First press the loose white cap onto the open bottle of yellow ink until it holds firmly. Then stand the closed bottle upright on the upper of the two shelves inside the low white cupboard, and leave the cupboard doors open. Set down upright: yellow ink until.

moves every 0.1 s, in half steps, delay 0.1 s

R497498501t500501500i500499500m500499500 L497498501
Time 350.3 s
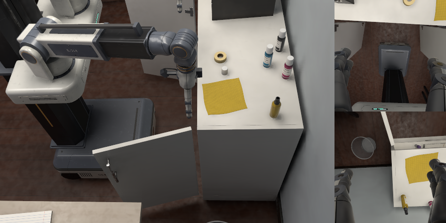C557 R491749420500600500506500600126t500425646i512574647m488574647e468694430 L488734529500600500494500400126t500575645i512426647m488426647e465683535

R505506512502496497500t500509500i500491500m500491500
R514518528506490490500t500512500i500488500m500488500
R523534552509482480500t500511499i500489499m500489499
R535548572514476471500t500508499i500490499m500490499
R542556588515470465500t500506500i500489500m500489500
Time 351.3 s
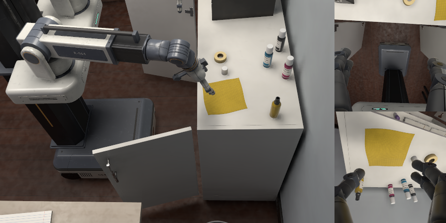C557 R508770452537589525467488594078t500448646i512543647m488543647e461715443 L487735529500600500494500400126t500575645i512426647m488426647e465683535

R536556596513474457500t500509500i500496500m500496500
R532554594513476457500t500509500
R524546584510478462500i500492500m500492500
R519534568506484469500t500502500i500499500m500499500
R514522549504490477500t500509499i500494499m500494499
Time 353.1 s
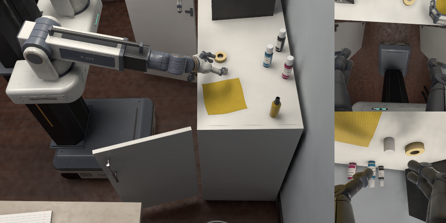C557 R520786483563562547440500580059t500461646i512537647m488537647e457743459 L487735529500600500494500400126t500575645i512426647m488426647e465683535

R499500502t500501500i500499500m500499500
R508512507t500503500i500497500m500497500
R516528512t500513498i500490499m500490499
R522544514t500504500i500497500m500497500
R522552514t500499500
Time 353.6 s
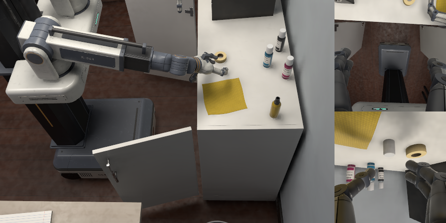C557 R522790485563562547440500580046t500469645i512532646m488532646e459745459 L487735529500600500494500400126t500575645i512426647m488426647e465683535

R517546514
R512536511
R508526507i500501500m500501500
R507518504t500504500i500496500m500496500
R503510504i500497500m500497500
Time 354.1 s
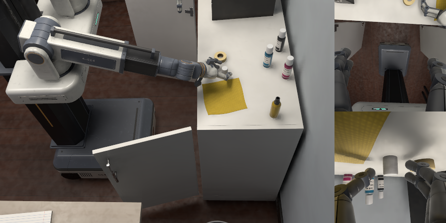C557 R526801488563562547440500580051t500465645i512533647m488533647e464755462 L487735529500600500494500400126t500575645i512426647m488426647e465683535

R501506503t500513497i500490498m500490498
R499502502t500505500i500495500m500495500
R500500500t500503501i500496501m500496501
Rt500502502i500497501m500497501
Rt500504500i500496500m500495500
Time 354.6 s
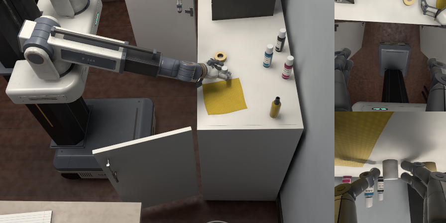C557 R527802488563562547440500580035t500474645i512526646m488526647e464757462 L487734529500600500494500400126t500575645i512426647m488426647e465683535

Rt500505500i500495500m500495500
Rt500505500i500495500m500495500
Rt500505500i500495500m500495500
Rt500505500i500495500m500495500
Rt500499500i500494500m500499500
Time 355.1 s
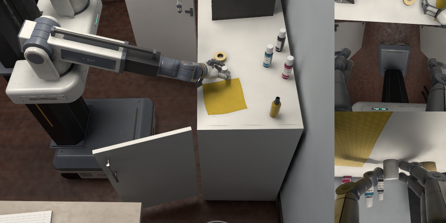C557 R527802488563562547440500580024t500480646i512522647m488520647e464756462 L487735530500600500494500400126t500575645i512426647m488426647e465683535

R500498500t500506498i500495498m500495498
R500492500t500519492i500486495m500485494
R500480500t500530484i500478490m500477490
R500466500t500526487i500481492m500480492
R500458500t500522489i500482493m500482493
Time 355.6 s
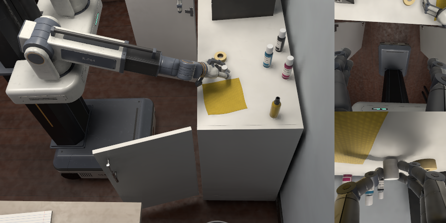C557 R527800488563562547440500580019t500483645i512520646m488518646e464755462 L487735529500600500494500400126t500575645i512426647m488426647e465683535

R500458500t500522490
R499464502
R499474502
R500484500
R500490500
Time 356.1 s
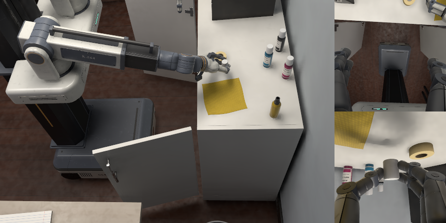C557 R527792488563562547440500580019t500483645i512520646m488518646e464748462 L487735529500600500494500400126t500575645i512426647m488426647e465683535

hold
hold
hold
R512488484501504498500
R527476465502512497500
R544464442504520493500
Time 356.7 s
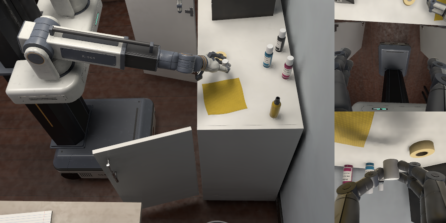C557 R528790487564562546441500581019t500483645i512520646m488518646e465747462 L487735530500600500494500400126t500575645i512426647m488426647e465683535

R554458427508526491500
R562450413510530487500
R565446408510532487500
R565446408505532491500t500523489i500481492m500480492
R564446410502530497500t500526487i500478491m500478491
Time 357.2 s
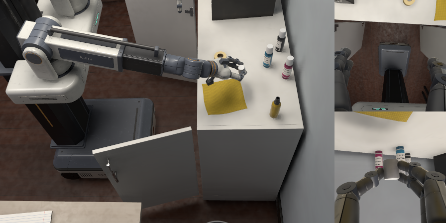C557 R543780467578553534461498592019t500483645i512520646m488518646e471743452 L487735529500600500494500400126t500575645i512426647m488426647e465683535

R565450408501530498500t500529484i500476489m500476489
R564458405501530498500t500528485i500476490m500476490
R560476410500528500500t500523489i500481492m500480492
R551490421498524499500t500526487i500478491m500478491
R535498442498518499500t500529485i500476490m500476490
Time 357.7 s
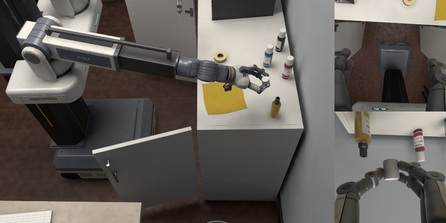C557 R560769443584552513486497599019t500483645i512520646m488518646e484735441 L487735529500600500494500400126t500575645i512426647m488426647e465683535

R522500462500512500500t500526487i500478491m500478491
R512500479500506500500t500521490i500482493m500482493
R509500489498504499500
R504500493
R502498497500502500500
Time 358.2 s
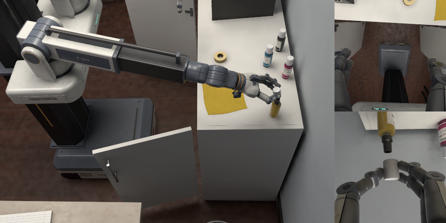C557 R567770432585552505496498600019t500483645i512520646m488518646e490736436 L488735529500600500494500400126t500575645i512426647m488426647e465683535

hold
hold
hold
R501512503
R502526501
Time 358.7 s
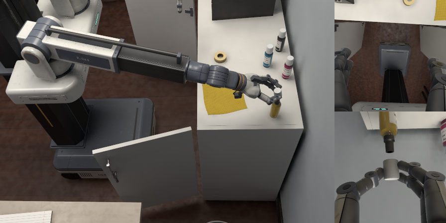C557 R567770432585552504497498600019t500483645i512520646m488518646e491736436 L488735529500600500494500400126t500575645i512426647m488426647e465683535

R499530502
R495524502
R492520502
R493516501
R494512499
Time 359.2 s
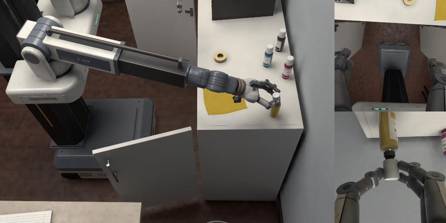C557 R567778432585552504497498600019t500483645i512520646m488518646e491742437 L488735529500600500494500400126t500575645i512426647m488426647e465683535

R496510500
R497508501
R502504501501500503500
R504502500500500512500
R508498502500500521500
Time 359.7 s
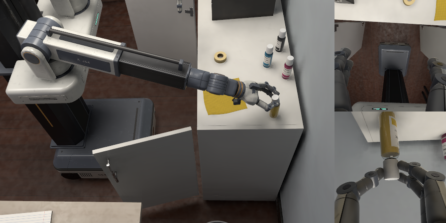C557 R567780432585553504497497600019t500483645i512520646m488518646e491744436 L488735529500600500494500400126t500575645i512426647m488426647e465683535

R508496502499500527500
R508496502499500527500
R504496500497500517500
hold
R498496499499500502500
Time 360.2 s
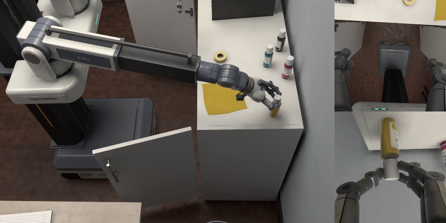C557 R569781432573568503497498600019t500483645i512520646m488518646e499737436 L488735529500600500494500400126t500575645i512426647m488426647e465683535

hold
hold
R497504501
R498510499
R500516500t500523489i500480492m500480492
